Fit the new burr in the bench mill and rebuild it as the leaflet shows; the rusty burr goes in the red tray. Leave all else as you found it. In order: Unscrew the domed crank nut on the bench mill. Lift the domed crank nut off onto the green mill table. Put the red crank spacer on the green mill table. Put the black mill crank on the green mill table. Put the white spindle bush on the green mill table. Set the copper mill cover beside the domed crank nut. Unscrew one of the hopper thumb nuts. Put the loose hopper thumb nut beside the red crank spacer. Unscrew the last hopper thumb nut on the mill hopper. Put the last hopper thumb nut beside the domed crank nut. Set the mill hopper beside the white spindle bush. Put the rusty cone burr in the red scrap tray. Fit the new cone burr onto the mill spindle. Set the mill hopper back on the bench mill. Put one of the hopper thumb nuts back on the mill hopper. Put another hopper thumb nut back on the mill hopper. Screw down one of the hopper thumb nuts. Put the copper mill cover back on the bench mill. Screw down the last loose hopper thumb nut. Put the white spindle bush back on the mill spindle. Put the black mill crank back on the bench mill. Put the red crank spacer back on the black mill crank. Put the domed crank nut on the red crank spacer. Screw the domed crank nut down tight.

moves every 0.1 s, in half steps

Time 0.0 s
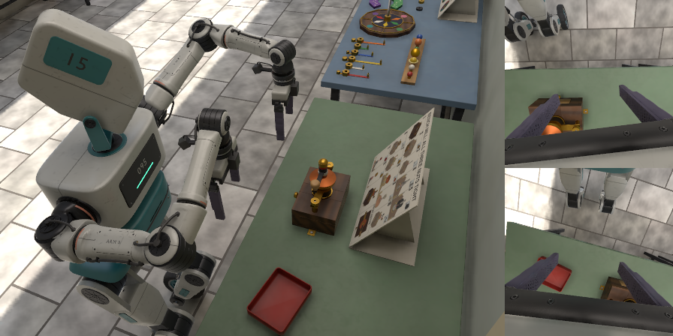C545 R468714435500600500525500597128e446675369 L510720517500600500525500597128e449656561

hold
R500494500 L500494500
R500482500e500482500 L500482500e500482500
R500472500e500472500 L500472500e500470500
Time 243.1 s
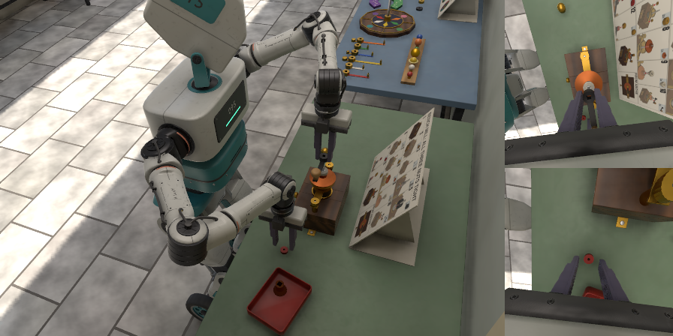C545 R504766430500600500593500463042e453681377 L537717471500600500592500462024e540651547

R500538500e506512501 L500524500
R500530500e506510501 L500524500
R500522500 L500522500
R500512500 L500520500
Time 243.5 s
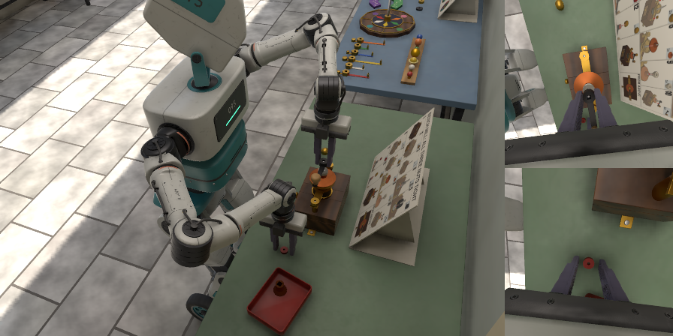C545 R504773430500600500593500463042e454683378 L537722471500600500592500462024e541653547

L500520502
R500500500 L500518500
L500516500
L500516500
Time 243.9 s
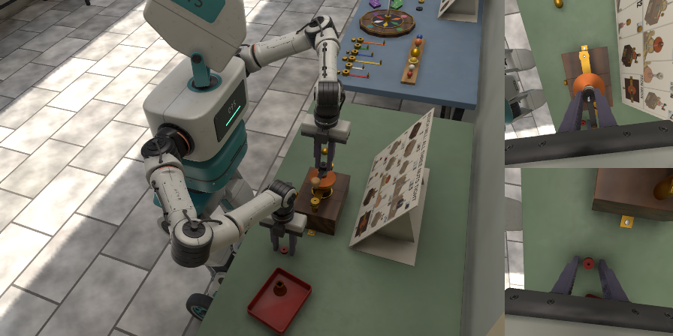C545 R504773429500600500593500463042e454683378 L537726472500600500592500462024e542655547

L500516500
L500510500
hold
hold
L500500500
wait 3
R500500500500500500469 L500500500500500500516
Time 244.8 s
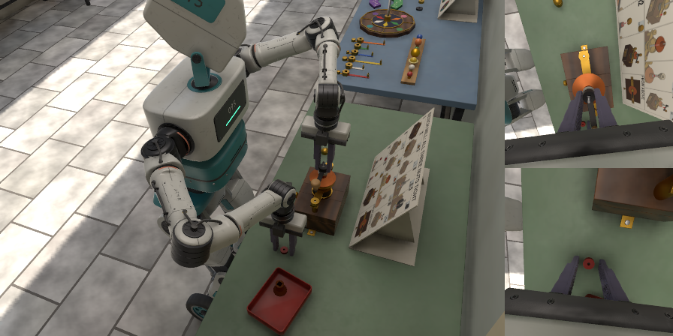C545 R504773429500600500593500463042e454683378 L537727472500600500592500462024e542656547

hold
hold
hold
hold
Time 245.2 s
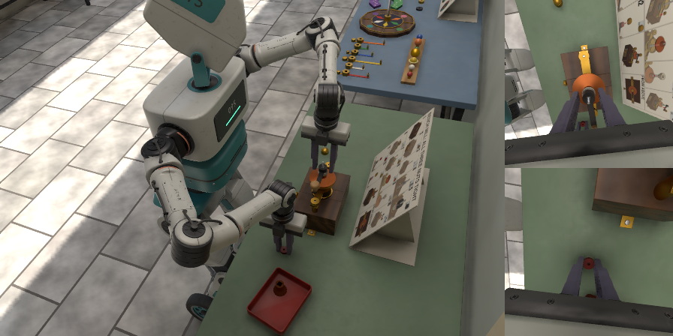C545 R504773429500600500593500463022e454683378 L537727471500600500592500462040e542656547

hold
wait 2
R500492500 L500492500
R500470500 L500472500
R503446505 L500452502
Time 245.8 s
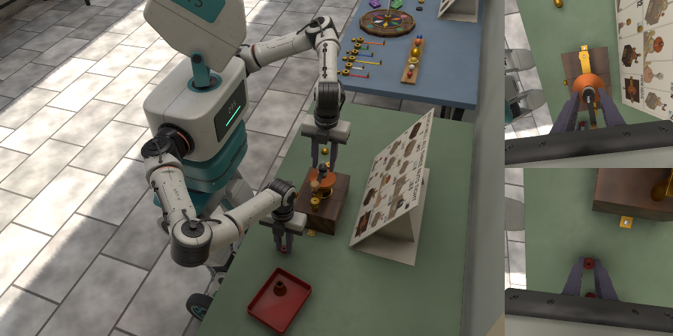C545 R504770429500600500593500463021e454682378 L537725471500600500592500462040e542655547

R509426512 L501438504
R518412521 L505444515
R524406528 L506480536e499486533
R527406533 L509518558500500500504
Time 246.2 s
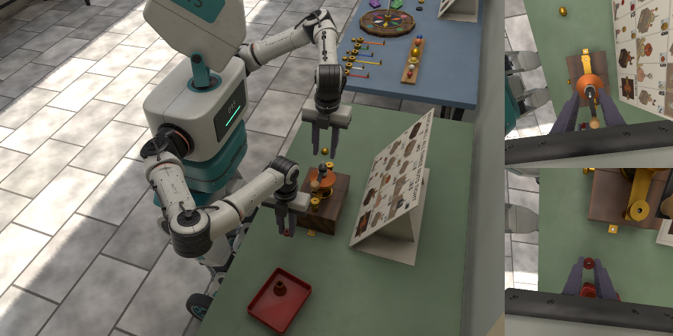C545 R508751434500600500593500463021e456674379 L538715475500600500592500462040e540651551

R527404535e531448526 L513542577
R527404533e527446527 L514554588
R527404533 L513560592502500500500
R528408537 L513560592
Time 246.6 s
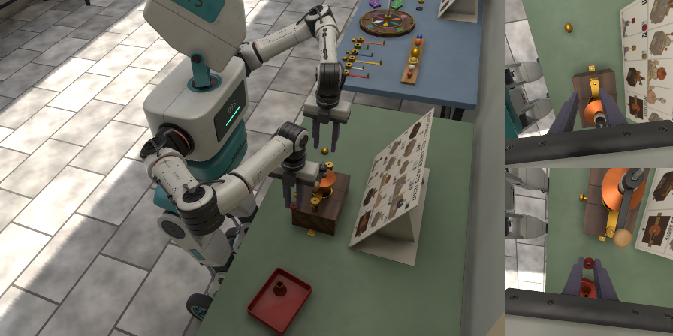C545 R514730441500600500593500463021e463663385 L541726494500600500592500462044e543656569

R537414546 L514558590e496532585
R544428556 L514558590e488530586
R552446566 L513560592
R559462573 L513560592
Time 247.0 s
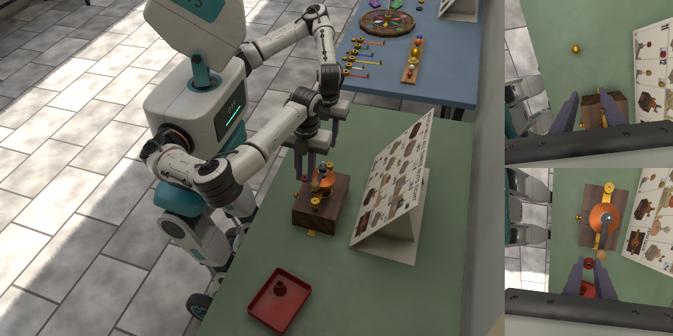C545 R523714453499600500593501463021e474655397 L544739514500600500592500462044e541664589

R562474576 L514558590
R557482571 L514560588500498500500
R543488553 L513564583e464538567
R527492533 L509562568e467528552
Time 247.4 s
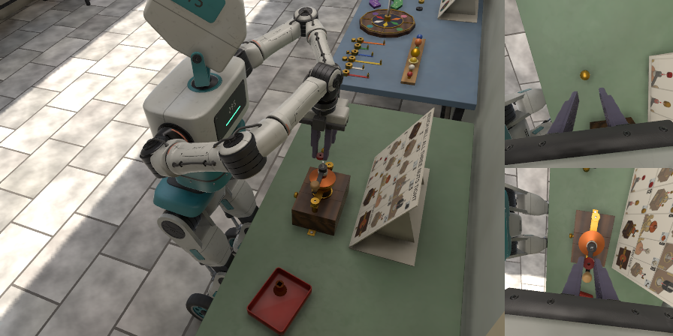C545 R535709468499600500593501463021e485652413 L547753533499600499593500463044e534674606

L505552538
R504500501 L503538515
L501520504
hold
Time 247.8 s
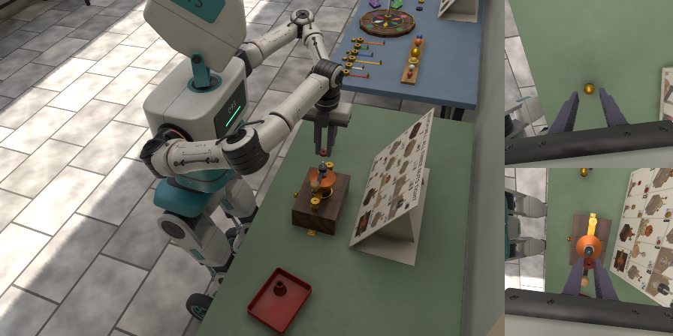C545 R536709469500600500593500463021e486652415 L548761538499600500593500463044e531677610

hold
R500516502 L500516498
R501530506e504504501 L500536498
R504534509 L500542500
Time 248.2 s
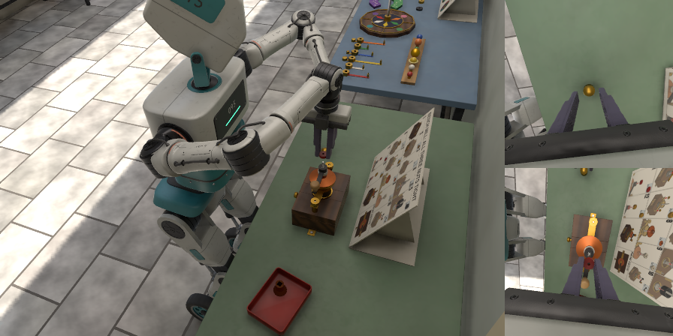C545 R537712470500600500593500463021e486653415 L548765538500600500593500463044e532678609

R503528507 L500538500
R501522502 L500530500
R500516500 L500522500500500498500
R500516500 L500512500
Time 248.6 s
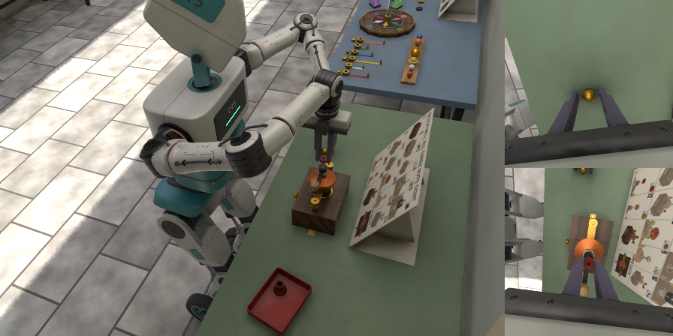C545 R537717471500600500593500463021e487655415 L548772538500600500593500463044e533680608

R500516500
R500518500
R500520500
R500520500
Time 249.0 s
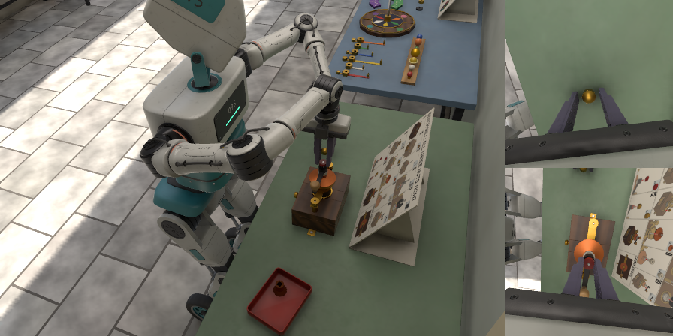C545 R537721471500600500593500463021e488657414 L548772538500600500593500463044e533681608

R500518500
hold
R500504500
hold
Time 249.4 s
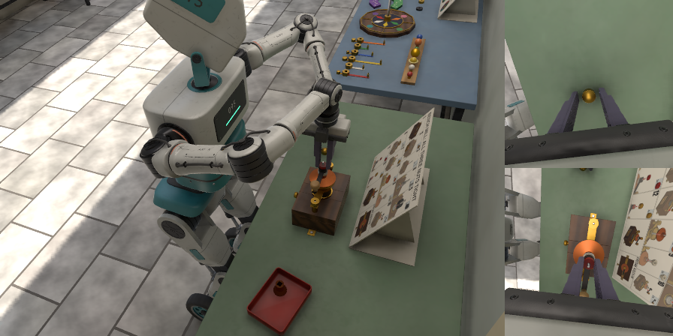C545 R537724471500600500593500463021e488658414 L548772538500600500593500463044e533681608

hold
R500502500500500500517 L500500500500500500471
hold
hold
hold
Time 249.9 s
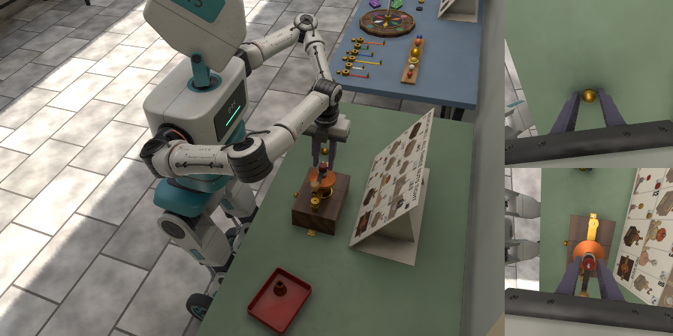C545 R537724471500600500593500463038e488658414 L548772538500600500593500463029e533681608

hold
hold
R500496500 L500496500
R500474500 L500474498
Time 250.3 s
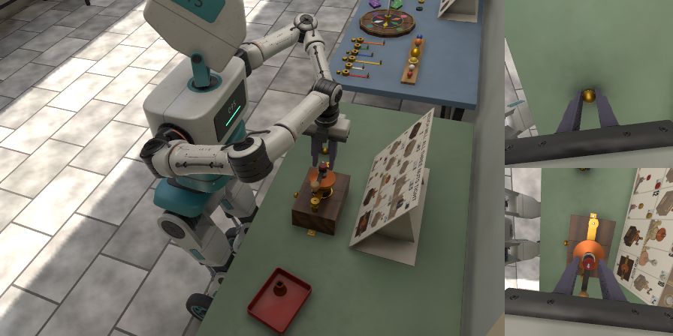C545 R537723471500600500593500463038e488658414 L548772538500600500593500463027e533681608

R499452498502500499500 L500450492500494500500
R495448488514500495500 L495432470500466500500
R490458473527500490512 L492426447500436500500e524464458
R482484455545500482500 L491430434501424502500e531460446
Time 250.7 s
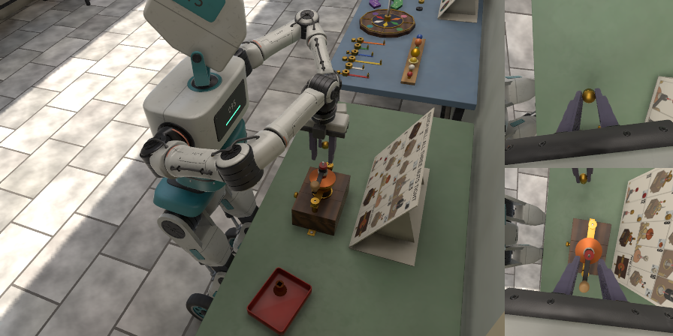C545 R536713467506599515593500463042e483656406 L547757530501600500600499495027e535675605

R476506443559500477500 L489436432501422502500e528458441
R474516436568500475500 L489440432500420500500
R472514434572500474500 L489438432500418500500
R472510434568500475500 L490434430500414500500
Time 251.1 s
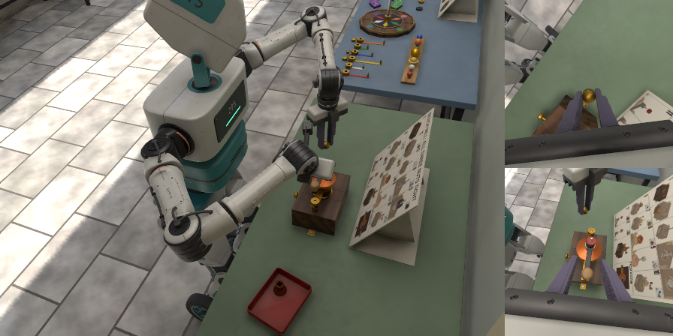C545 R530716453524576561593500463050e454678378 L544743515500600501585500553027e541667591

R477506441552500479500e378568461 L489430423500408500500e511446429
R485504459536500486500 L488428419498404500500e504442423
R494502482520500492500 L489428417498402500500e497444423
R499502496 L490428420498402500500e490446422
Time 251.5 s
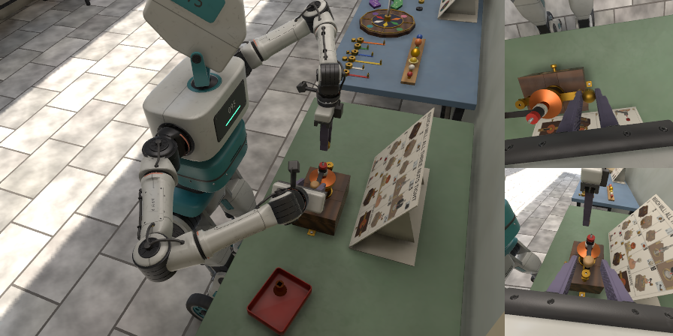C545 R527717446531557576593500462050e435688373 L542727497500600501527499596027e542655574

L488428419500402500500e483446422
L487432417500404500500e476448420
L489440417498404500500e471454421
L489452425499410498500e469462429
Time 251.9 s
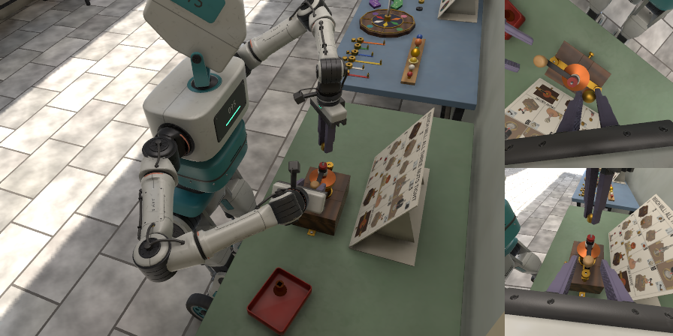C545 R527717446531557576593500463050e435688373 L539713479500600501456499590027e537643556

L491464440498426500500e474472443
L494476455498446500500
L499488477498472500500
hold
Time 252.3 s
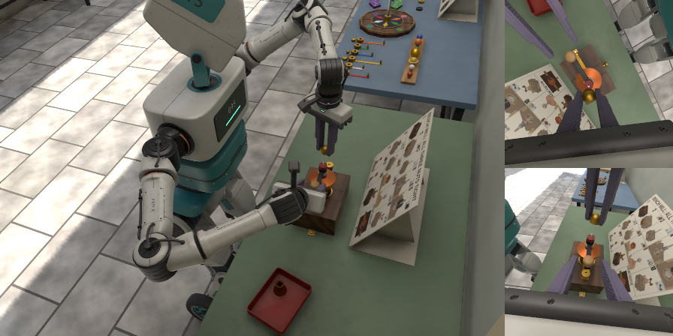C545 R527717446531557576593500463050e435688373 L538709471500600501429499571027e532639546

hold
hold
R504512509 L497516497500478500500
R508526520 L495530497500456500500
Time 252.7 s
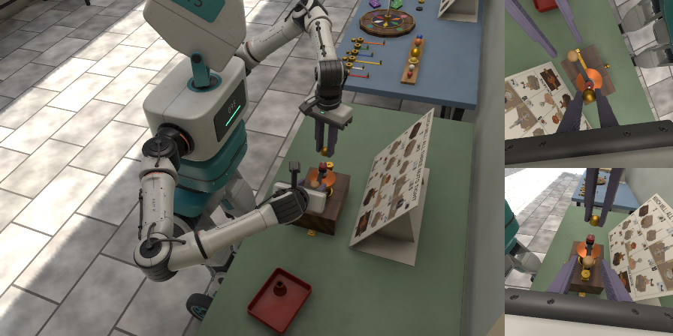C545 R527718447531557576593500463050e435688373 L538711471500600500421500562027e532639546

R508532527 L495532497500452500500
R510528527 L497528497500458500500
R509522523 L499522498500474500500e495496495
R508516518 L498516500
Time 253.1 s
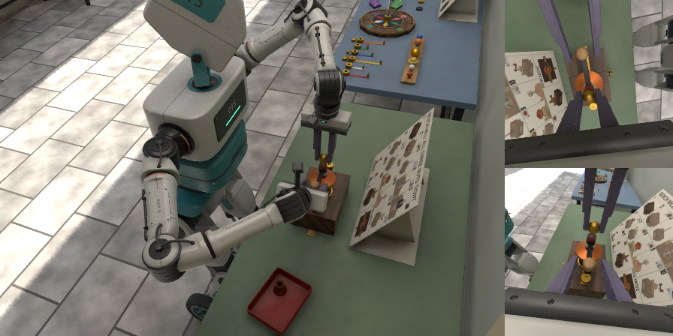C545 R529724453531557576593500463050e439691373 L537717471500600500408500540027e532639545

R504508509 L498512500
L500514500
R500502500 L502516500
R500500500500500500479 L501514502
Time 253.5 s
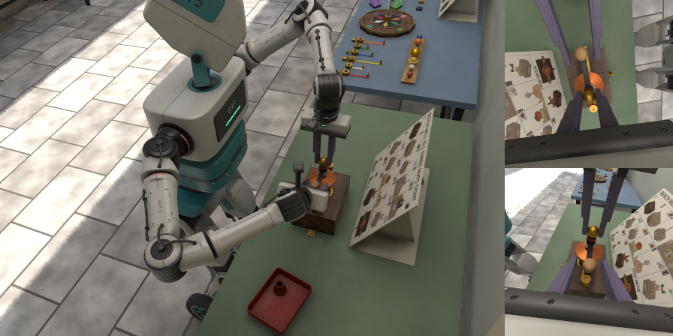C545 R530725454531557576593500463050e440691374 L537720471500600500409500540027e532640545

R500500500 L501508502
hold
L500504500
hold
hold
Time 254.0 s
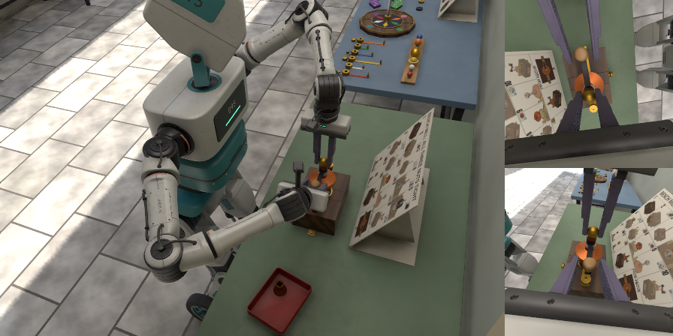C545 R530725454531557576593500463033e440691374 L537720471500600500408500540027e533640545

hold
hold
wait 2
L500504500500550500500
L500504500500600500500e519526505
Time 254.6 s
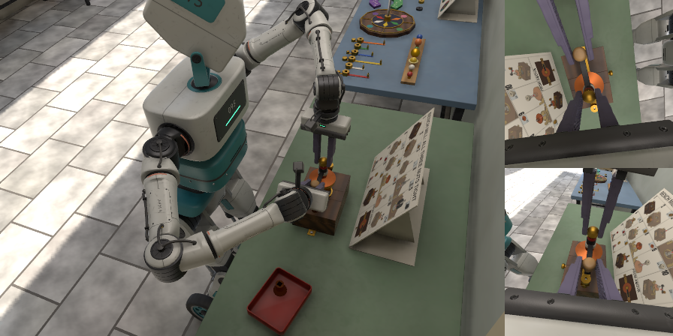C545 R530725454531557576593500463029e440691374 L537720471500600500415500553027e534641545

L502504500500618500500
L502504500500618500500e519528505
L500504500498618500500
L500504500498620500500e516528504
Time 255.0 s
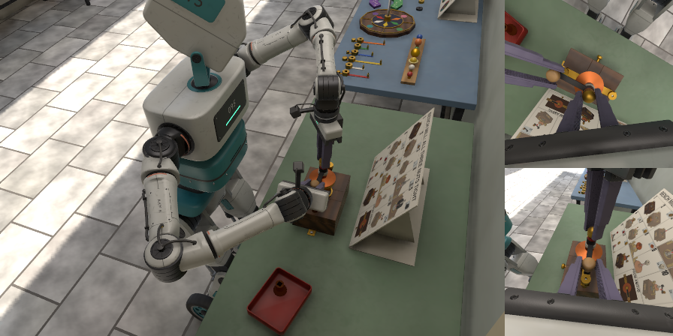C545 R530725454531557576593500463029e440691374 L537720471500600500487500599027e538647546

L500504498500620500500
L500504498500620500500e514528501
L500504500500620500500
L500504500500620502500e514526503
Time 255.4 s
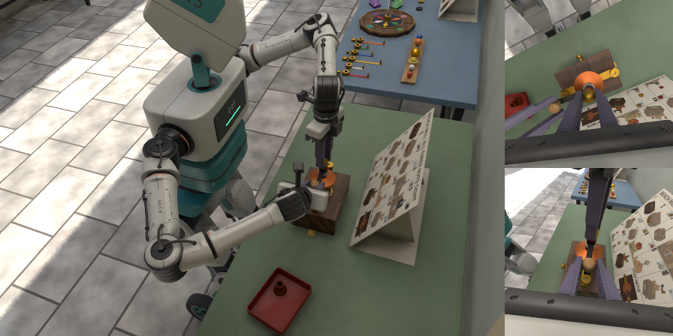C545 R530725454531557576593500463029e440691374 L537720471500600501570499572027e541653546

L500504500500620502500
L500504500500620500500e510524500
L500504500500620500500
L500504500500618502500e508522500
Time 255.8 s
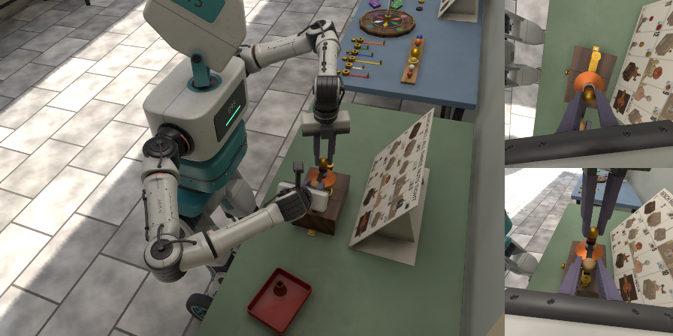C545 R530725454531557576593500463029e440691374 L537720471500600500599500490027e543658545

L500504500500618502500
L500504500500620500500e506520499
L500504500500620500500
L500506500500620500500e506520499
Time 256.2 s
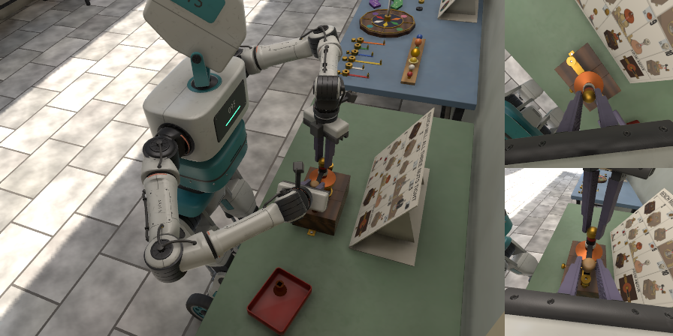C545 R530725454531557576593500463029e440691374 L537720471500600500555500416027e544662545

L500506500500620500500
L500506500500620500500e505518497
L500506500500620500500
L500506500500620502500e504516499
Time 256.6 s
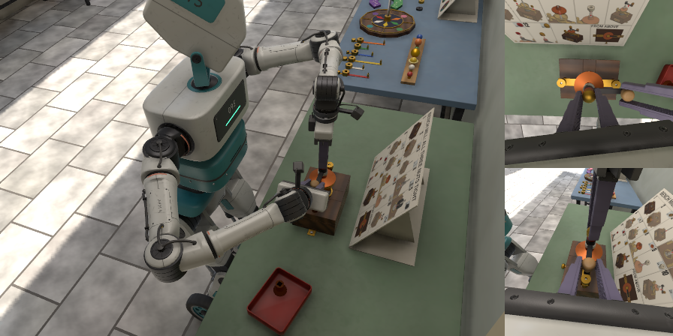C545 R530725454531557576593500463029e440691374 L537720471500600500469501405027e545666544

L500506500500620502500
L500506500500612500515
L500506500500570500508
hold
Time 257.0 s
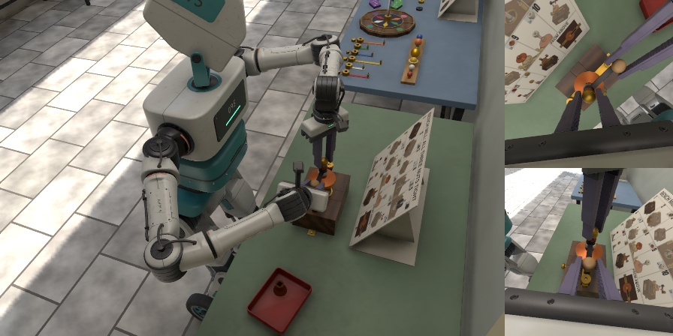C545 R530725454531557576593500463029e440691374 L537721471500600501413501451041e546669544

hold
hold
hold
L500500500500494500500
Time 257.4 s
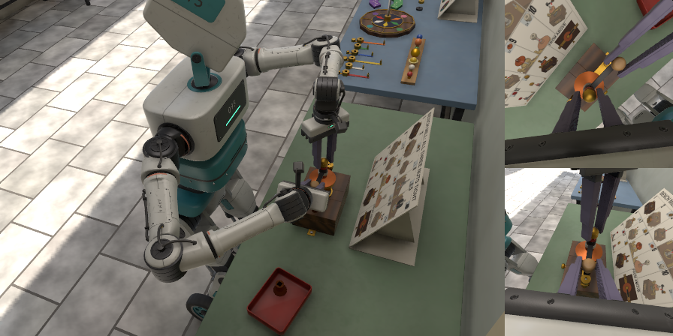C545 R530725454531557576593500463029e440691374 L537721471500600500412500452035e546669544

L500500500500452500500e498488501
L500500500500406500500
L500498498498386500500
L500500500500382500500e497484505
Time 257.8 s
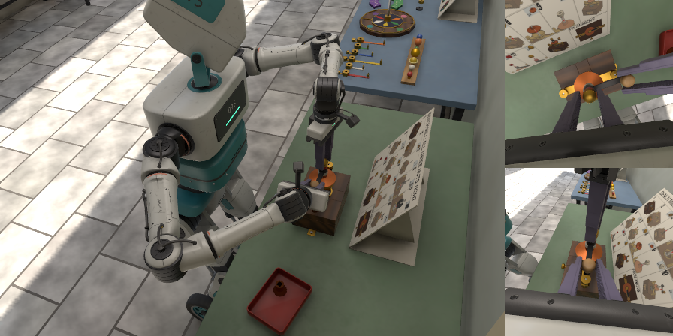C545 R530725454531557576593500463029e440691374 L537721471500600500453500412035e545667544

L500500500500382500500
L500498500500382500500
L500498500500382500500e495482503
L500500500500382500500
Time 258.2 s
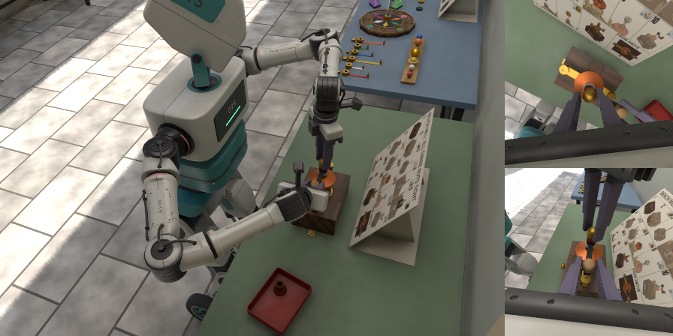C545 R530725454531557576593500463029e440691374 L537721471500600500540500408035e545663545

L500500500500382500500e493478503
L500500500500382500500
L500498500500382500500
L500498500500382500500e493478503
